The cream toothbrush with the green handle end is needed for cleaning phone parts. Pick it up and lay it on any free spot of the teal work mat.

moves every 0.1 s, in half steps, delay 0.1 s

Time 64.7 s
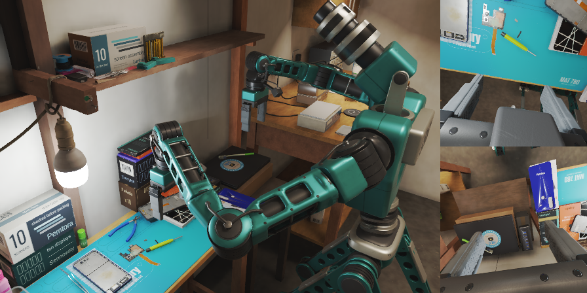C528 R532627537500600500443500418094e594592571 L471649449500600500557500582094e508621392

hold
R501500503500502500500
R500502504500504500497e502490501
R503504508501506498500e507484504
R502506513499510497493e509488505
R502508517498514499500e510496507
R504510518498516499497e511496508
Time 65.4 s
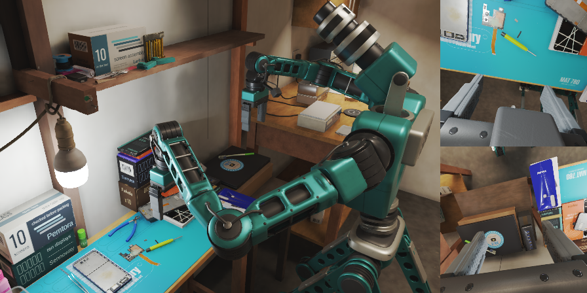C528 R532628539501600500439501421087e595590571 L471649449500600500557500582094e508621392

R503512520496518498500e511498508
R503514524497522496496e514502507
R505514530497526496500
R505514534496528498497
R505516537496530498500
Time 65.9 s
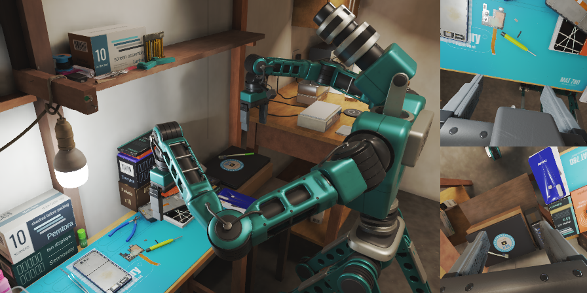C528 R533631545503600497424501435080e599590574 L471650449500600500557500582094e508622392

R506522539496534498496
R504522543495536497500
R504522543495536497497
R504522540495536497500
R504524540495536497496
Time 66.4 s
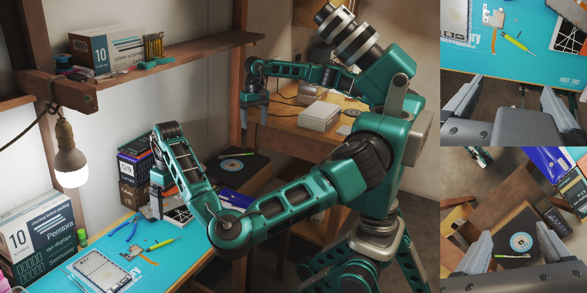C528 R534636557504600492407500462070e603593577 L471649449500600500557500582094e508621392

R504524540496534500500
R504524540496534500497
R502524539496536500500
R501524541496536500496
R502524539495534502500
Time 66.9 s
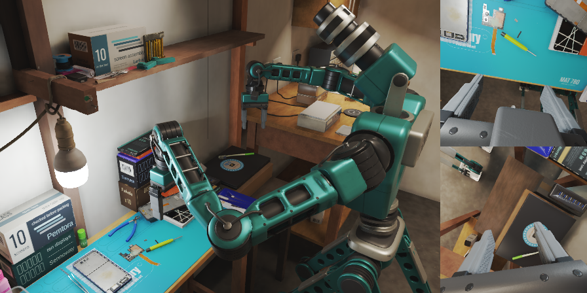C528 R535643568501599486400500496063e608597579 L471649449500600500557500582094e508621392

R505524539495536502497
R505526539495536502500
R503528538495536502496
R500528538495536502500
R500526538495534502497
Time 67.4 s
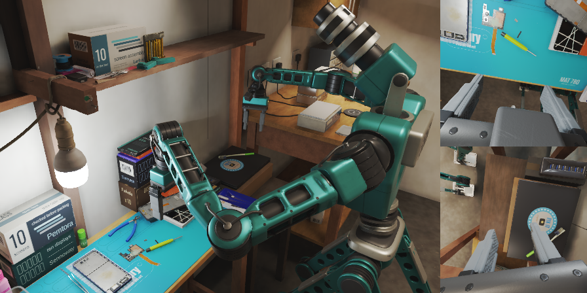C528 R536650579494598481405500530052e612601580 L471649449500600500557500582094e508621392

R500526538496534503500
R499526540496536503496
R500528538495536504500
R498530538495536504497
R498532538495536504500
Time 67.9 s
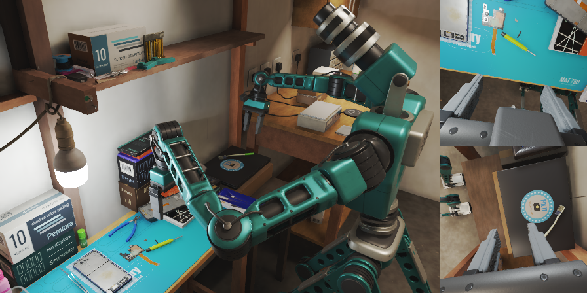C528 R535658590485597480420500560045e615605581 L471649449500600500557500582094e508621392

R498532538497536505500
R498532538497536505500
R498532538498534504500
R499532536498534504500
R499534536497536505500
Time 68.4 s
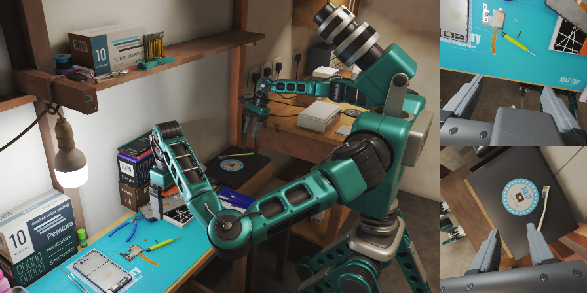C528 R535667600475595483445500583042e617609581 L471649449500600500557500582094e508621392

R497534535499536506500
R497536532499536506500
R496536529500528504500
R498536526501516503500
R497532523499508502500
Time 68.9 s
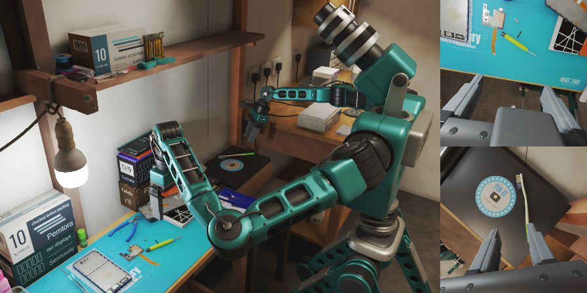C528 R534677609466594491474500597042e618614580 L471649449500600500557500582094e508621392

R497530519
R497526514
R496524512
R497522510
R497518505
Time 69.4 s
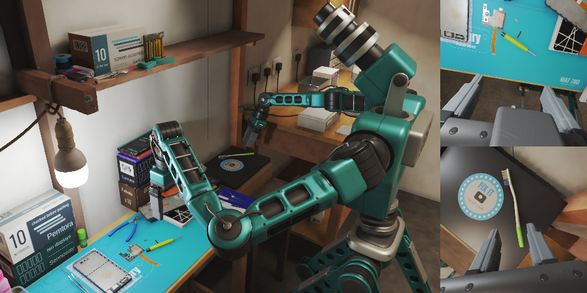C528 R534684614465593492478500597042e612617577 L471649449500600500557500582094e508621392

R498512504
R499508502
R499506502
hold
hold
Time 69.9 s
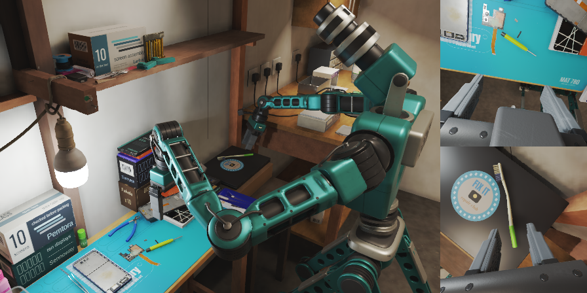C528 R533688615465593492478500597042e609619576 L471649449500600500557500582094e508621392

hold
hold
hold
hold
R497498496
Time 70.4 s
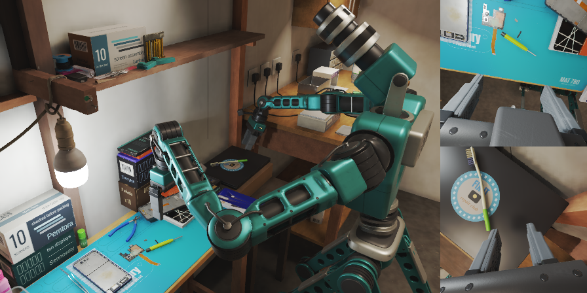C528 R533688615465593492478500597042e609619575 L471649449500600500557500582094e508621392

R494498490501500498500
R492500485502500496500
R491500482
R490500481502500496500
R490502481500500496500
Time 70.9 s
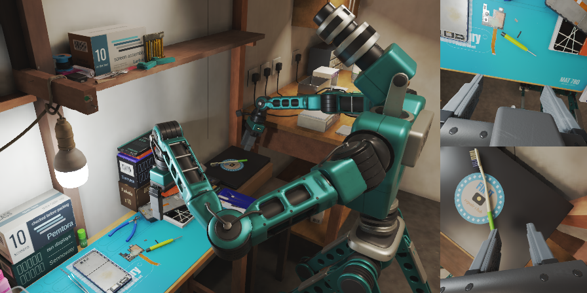C528 R531688612467594493478500597042e609618576 L471649449500600500557500582094e508621392

R488500480
R490500481500500496500
R490502481
R490502481502500496500
R490504481502500496500
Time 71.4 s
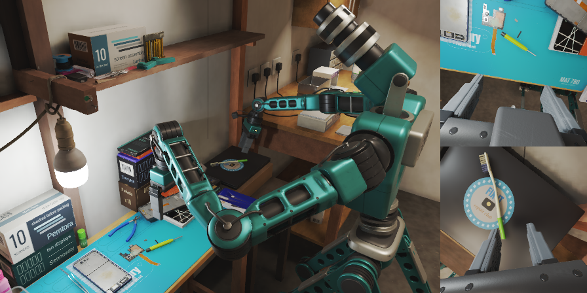C528 R528688607470595493478500598042e607618575 L471649449500600500557500582094e508621392

R488504480
R490508481500500496500
R491512482
R491514486502500496500
R495518488
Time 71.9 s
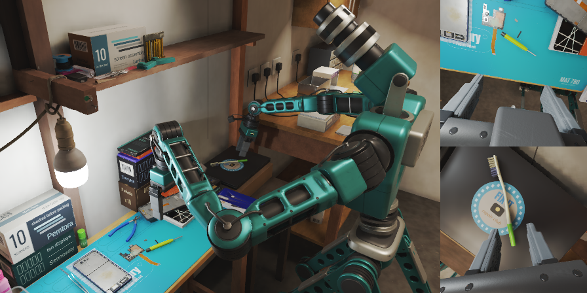C528 R526690602473596494478500598042e605619574 L471649449500600500557500582094e508621392

R495520493499500497500
R497522496
R497522496500500500500
R500520500
R500516500
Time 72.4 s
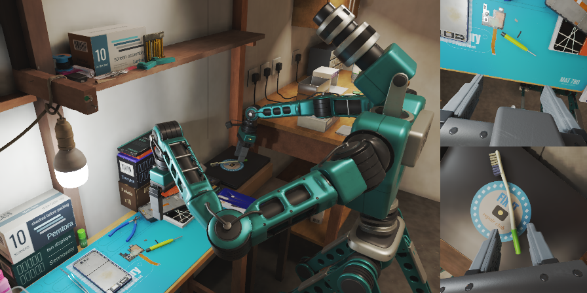C528 R525695600475597494478500598042e601621571 L471649449500600500557500582094e508621392

R498512499
R500508500
R500502500
hold
hold
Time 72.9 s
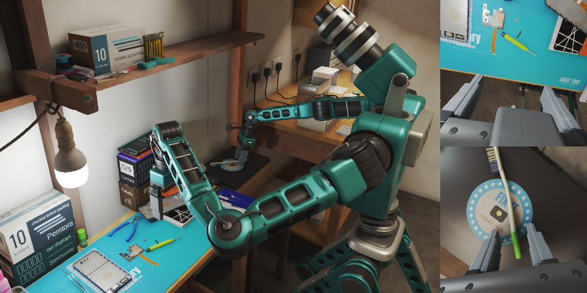C528 R524698600475597494478500598042e600622569 L471649449500600500557500582094e508621392

R500500500500500500495
hold
R500500500500500500495
R500500500500500500495
hold
R500500500500500500495
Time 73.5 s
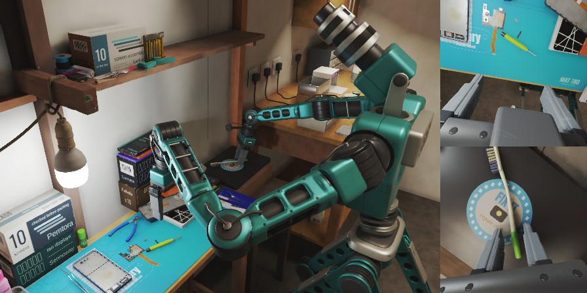C528 R524698600475597494478500598032e600622569 L471649449500600500557500582094e508621392

hold
R500500500500500500495
hold
R500500500500500500495
hold
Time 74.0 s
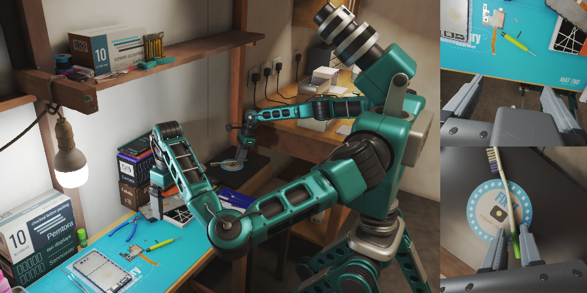C528 R524698600475597494478500598022e600622569 L471649449500600500557500582094e508621392

R500500500500500500495
hold
R500500500500500500497
hold
R500500500500500500497
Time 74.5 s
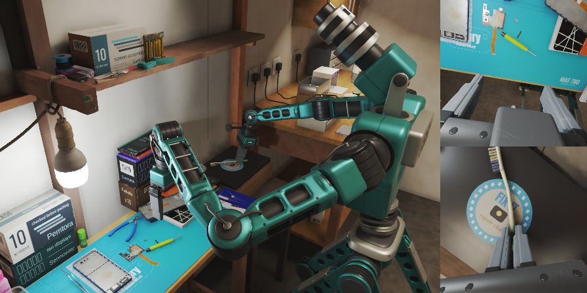C528 R524698600475597494478500598008e600622569 L471649449500600500557500582094e508621392

hold
hold
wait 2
R500496500
R500490500
R500484500
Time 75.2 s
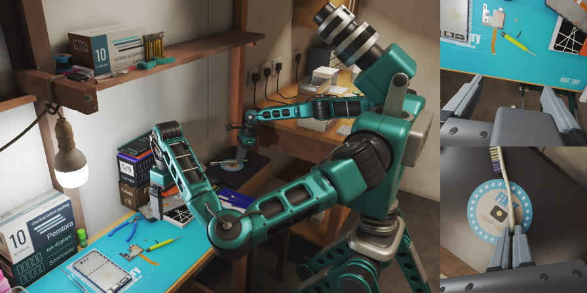C528 R524698600475597494478500598007e600622569 L471649449500600500557500582094e508621392

R500482500
R501476498
R502472496
R501466494
R499464488
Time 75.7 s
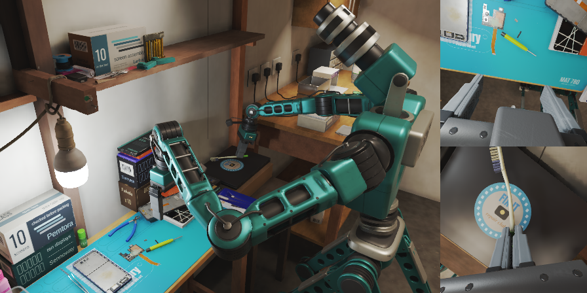C528 R525691599475597494478500598007e603619572 L471649449500600500557500582094e508621392

R501460485500496500500
R500456478500490500500
R500456470500488500500
R497458462498488499500
R496460457498488499500
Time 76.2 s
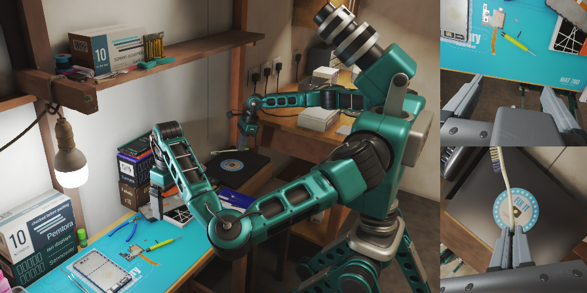C528 R525679593475597493471499596007e608614576 L471649449500600500557500582094e508621392

R494464452500486500500
R496468448500486500500
R495472445500488500500
R492478446500488500500
R491482443498486499500
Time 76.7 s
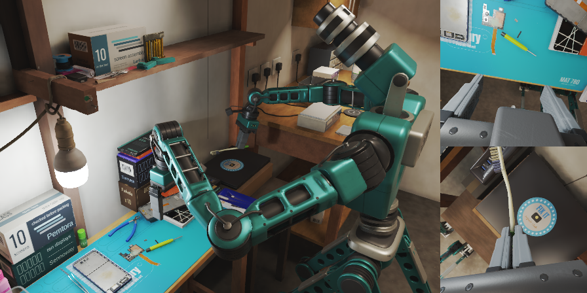C528 R523670579476597490460499592007e610610578 L471649449500600500557500582094e508621392

R492484442498488499500
R495484441499488502500
R495488441500486500500
R494490443498486499500
R492492442498488499500
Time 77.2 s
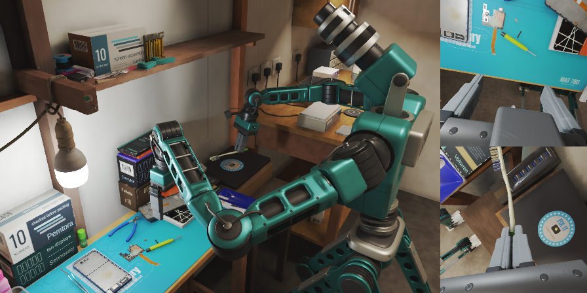C528 R521666563478597487448500586007e607609577 L471649449500600500557500582094e508621392

R491494439500488500500
R491496441500488500500
R490498443500488500500
R487500443500488500500
R486500441500486500500
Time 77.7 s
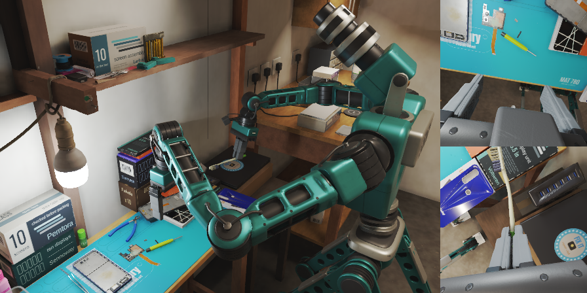C528 R519665547480597485439500579007e602609575 L471649449500600500557500582094e508621392

R488500442500486500500
R490500443499488502500
R488502442499488502500
R488504442500488500500
R485506442500488500500
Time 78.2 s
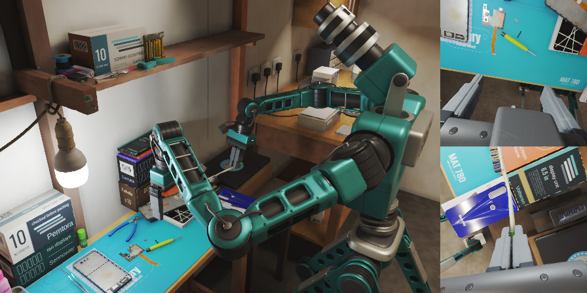C528 R516666530481597482430500571007e595610570 L471649449500600500557500582094e508621392

R485506442500488500500
R485506442500486500500
R483506441500486500500
R483508441500488500500
R482508443500488500500
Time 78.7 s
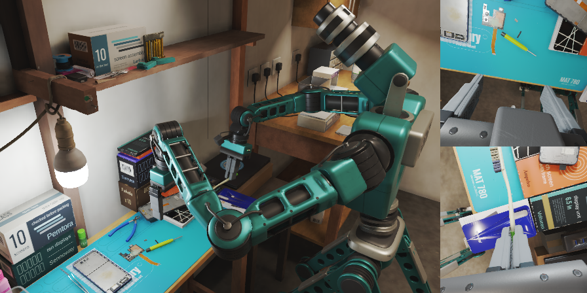C528 R511667514484597480421500562007e586611561 L471649449500600500557500582094e508621392

R482510443
R482512443499496502500
R483514446
R483514450
R484516453
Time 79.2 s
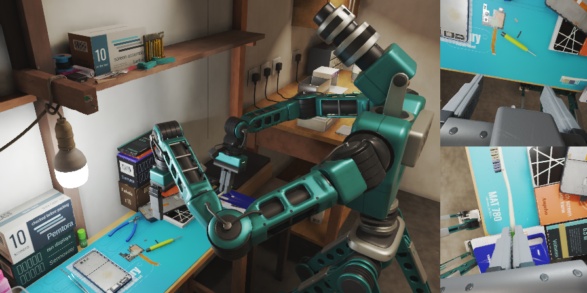C528 R507671499485597479418500557007e578613551 L471649449500600500557500582094e508621392

R485518456500500500500
R485520460
R486522466
R489522474
R491520479
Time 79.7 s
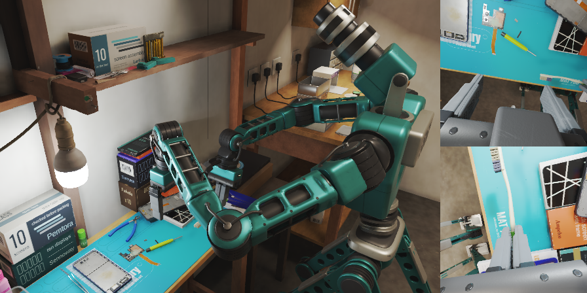C528 R503676488485597479418500557007e573616540 L471649449500600500557500582094e508621392

R494520486
R497518492
R497514496
R499510497
R500506500
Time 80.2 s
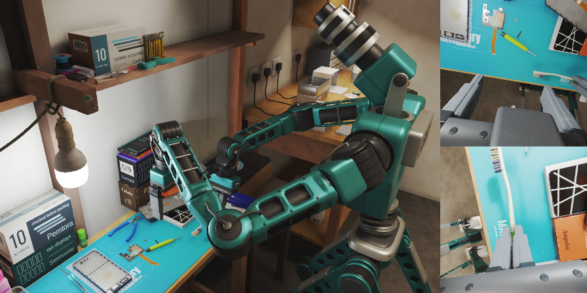C528 R501681485485597479418500557007e571618536 L471649449500600500557500582094e508621392

hold
hold
hold
R498504499
R498510499
R500514500
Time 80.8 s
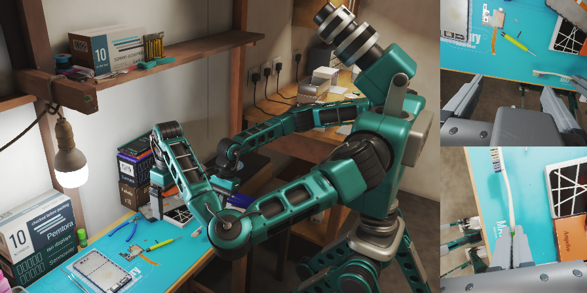C528 R501682485485597479418500557007e571619536 L471649449500600500557500582094e508621392

R500514500
R500516500
R500516500
R499512502
R500510500
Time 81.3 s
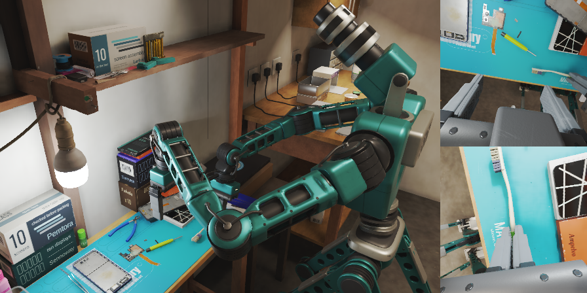C528 R501686485485597479418500558007e572620534 L471649449500600500557500582094e508621392

R500506500
R500504500
hold
hold
hold
R500500500500500500531
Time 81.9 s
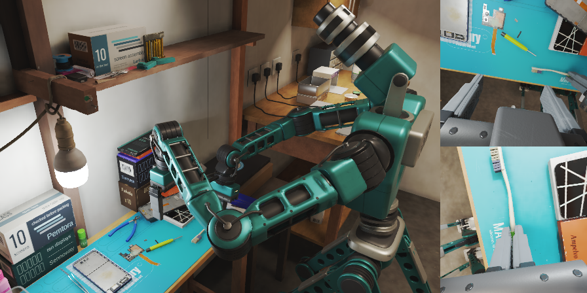C528 R501688485485597479418500557007e572621534 L471649449500600500557500582094e508621392

hold
hold
hold
hold
hold
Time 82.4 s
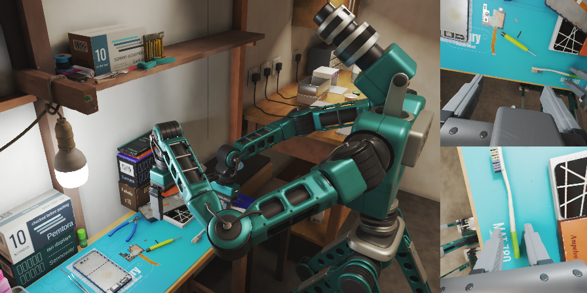C528 R501688485485597479418500557038e572621534 L471649449500600500557500582094e508621392

R500494500
R502486501
R503476504
R506466505
R507458508500500500509
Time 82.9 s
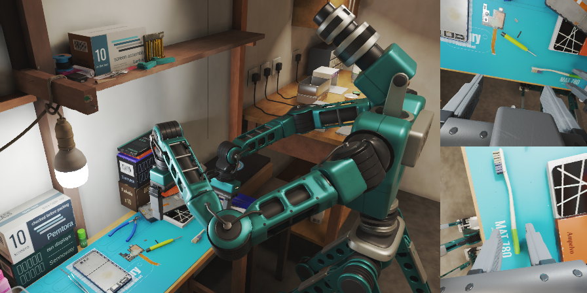C528 R502684485485597479418500557038e572620535 L471649449500600500557500582094e508621392

R507458508
R506460510501500498520
R507462513
R509460514500500500521
R510462515
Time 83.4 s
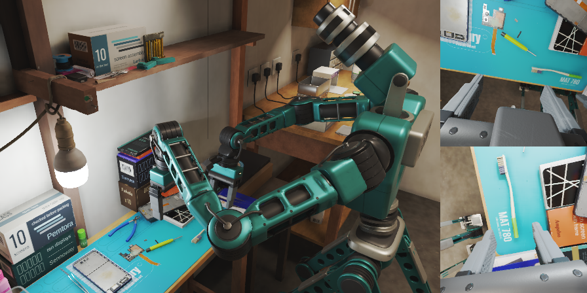C528 R504672488485597480418500557062e572614541 L471649449500600500557500582094e508621392

R512464515498500499514
R513466518
R512464520500500500511
R514466521
R516468522500498500505
